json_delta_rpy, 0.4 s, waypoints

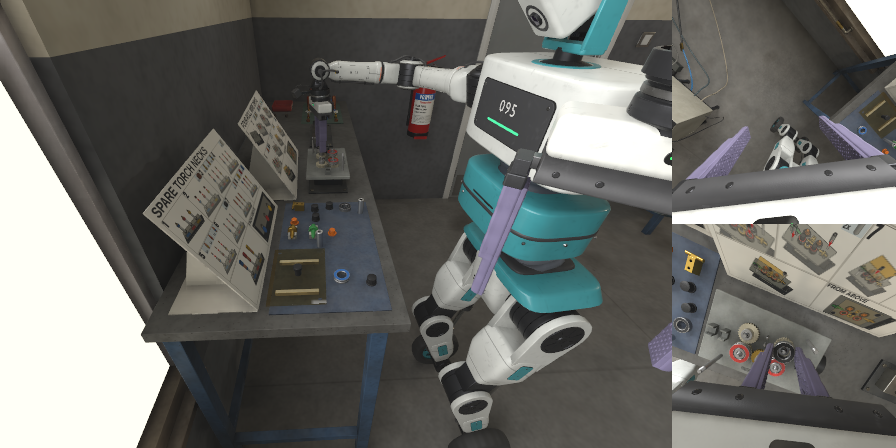R 446 -555 113, 0 0 -100, 19 -98 0, 39. L 306 378 323, 0 0 -100, 76 -65 0, 128. Base. Camera 532 523 542, -11 -80 -59, -99 13 1

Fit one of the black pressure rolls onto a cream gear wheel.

{"right": {"position": {"x": -0.3, "y": -0.1, "z": -10.6}, "grip": 0.26}, "left": {"position": {"x": -0.1, "y": 0.1, "z": 0.0}, "rotation": {"roll": 0.0, "pitch": 0.0, "yaw": -0.1}}}
